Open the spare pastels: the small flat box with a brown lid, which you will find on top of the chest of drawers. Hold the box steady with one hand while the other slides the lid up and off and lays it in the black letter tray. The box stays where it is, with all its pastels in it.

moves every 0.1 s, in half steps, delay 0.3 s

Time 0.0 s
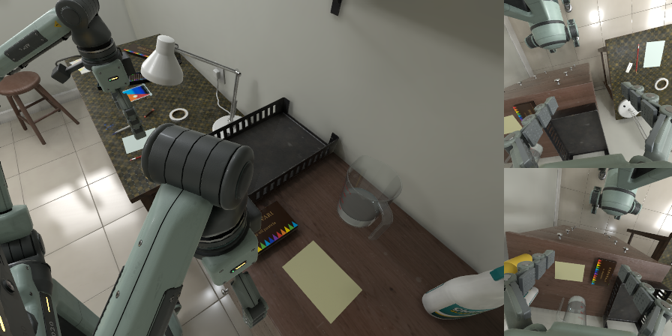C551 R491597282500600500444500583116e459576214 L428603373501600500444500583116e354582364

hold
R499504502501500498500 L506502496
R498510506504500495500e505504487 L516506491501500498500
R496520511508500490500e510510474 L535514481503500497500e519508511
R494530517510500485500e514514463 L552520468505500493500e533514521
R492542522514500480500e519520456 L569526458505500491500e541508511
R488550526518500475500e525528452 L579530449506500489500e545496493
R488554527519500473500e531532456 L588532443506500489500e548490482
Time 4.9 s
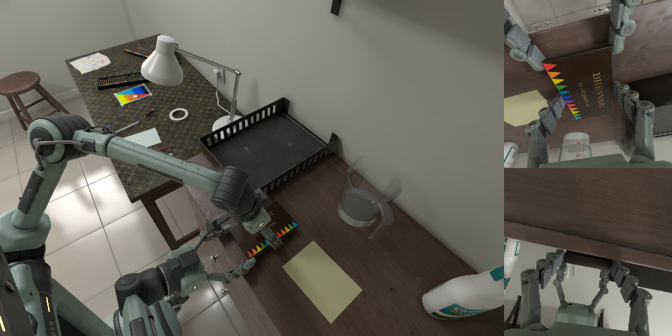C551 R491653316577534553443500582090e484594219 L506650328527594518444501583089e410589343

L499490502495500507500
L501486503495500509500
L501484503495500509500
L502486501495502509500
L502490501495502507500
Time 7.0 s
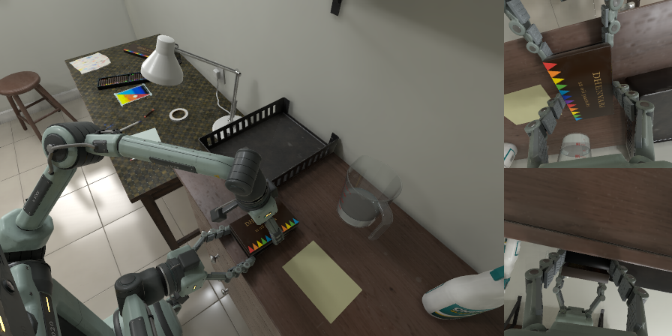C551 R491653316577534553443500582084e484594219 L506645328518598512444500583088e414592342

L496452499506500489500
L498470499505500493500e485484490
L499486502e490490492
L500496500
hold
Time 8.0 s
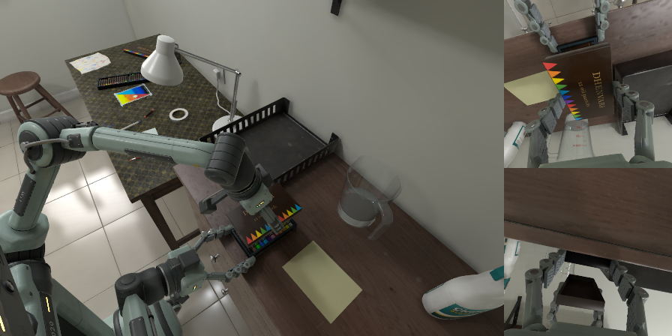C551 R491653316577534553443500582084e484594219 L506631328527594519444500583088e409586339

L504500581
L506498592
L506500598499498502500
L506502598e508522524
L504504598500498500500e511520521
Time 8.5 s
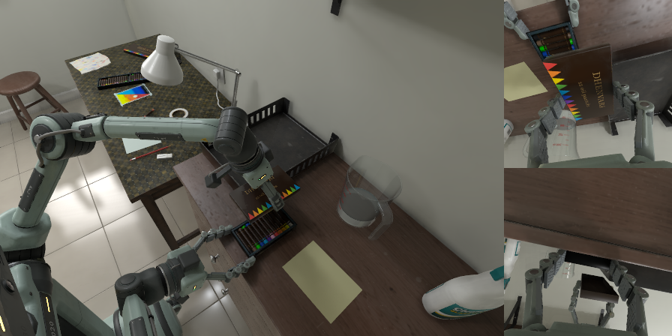C551 R491653316577534553443500582084e484594219 L507631345526595517443501582088e409589346

L503506593500498500500e513528522
L504516587e517536530
L503528576500498500500e513536533
L501540565500498500500e507528533
L501548554
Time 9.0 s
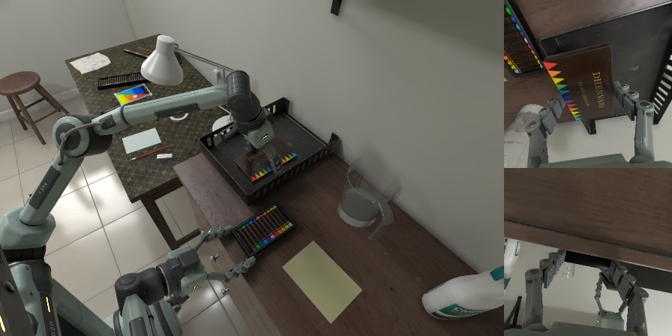C551 R491653316577534553443500582084e484594219 L508632371525595516442501582088e412596353

L501552543502500501500
L501550530
L501538520500498500500
L500528511
L499518504
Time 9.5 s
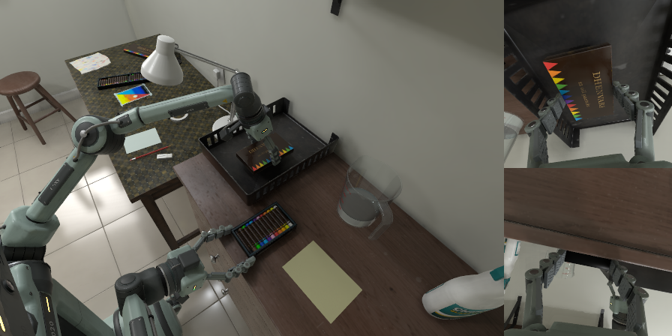C551 R491653316577534553443500582084e484594219 L508643386524596516442501581088e413605362

L500510500499500502516
hold
L501502498
hold
hold
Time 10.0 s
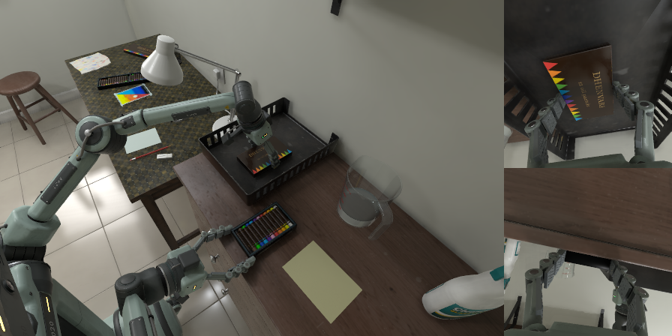C551 R491653316577534553443500582084e484594219 L508650389523596516441501581088e413607365

hold
hold
hold
R500498500500500500524 L498490499
L499476497
L495458496
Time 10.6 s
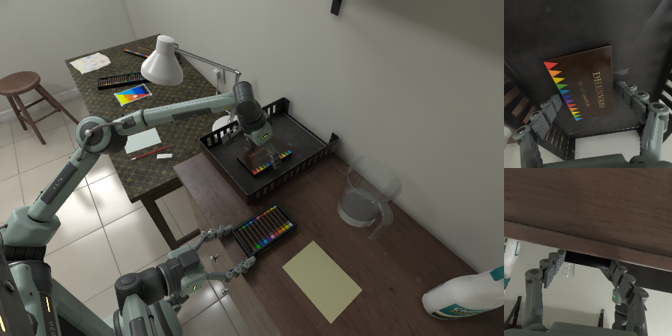C551 R491653316577534553443500582084e484594219 L508650389523596516441501581105e413607365

L489444496
R496498499 L484430492
R489496494 L481424489
R482490487499500502500 L473422486
R475484482498500506500 L465426485
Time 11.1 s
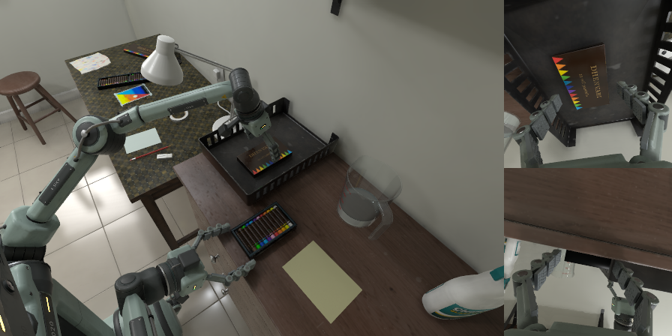C551 R491652316577534553443500582105e484594219 L507640388523596516441501581105e413605362

R472476479494500511500 L466432483
R470470478489500513500 L471444485500500500500
R466466477487500518500 L479462488
R466466477485500522500 L485478494
R469468480485500522500 L494492498
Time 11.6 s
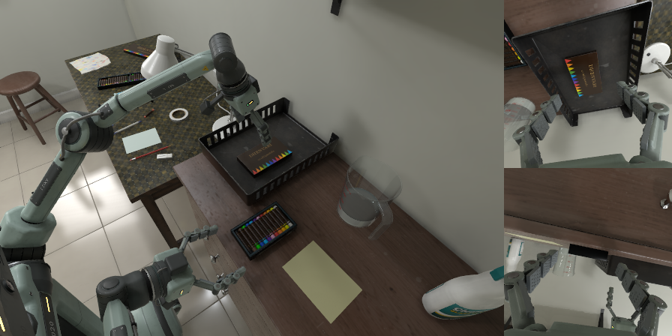C551 R485648312575540552443500582108e482592215 L499619384524596516441501581105e411598357

R474470484487500518500e482490478
R481480489491500514500 L499500502
R488488493495500509500
R495496496 L500500500
hold
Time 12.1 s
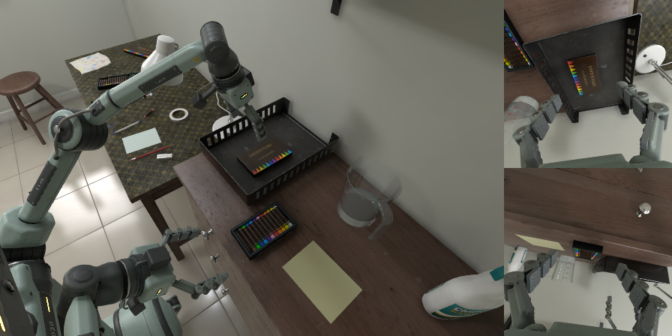C551 R476639306566559546443500582108e477589205 L496615383524596516441501581105e409596356

R500500500
hold
hold
hold
hold
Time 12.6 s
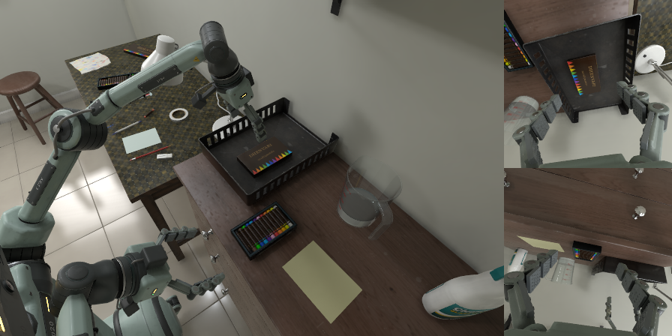C551 R475638305565562545443500582108e476589204 L496615383524596516441501581105e409595356

hold
hold
hold
hold
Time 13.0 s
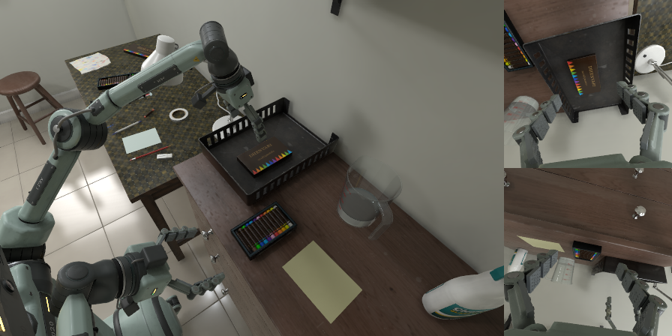C551 R475638305565562545443500582108e476589205 L496615383524596516441501581105e409595356

hold
hold
hold
hold
hold
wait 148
done
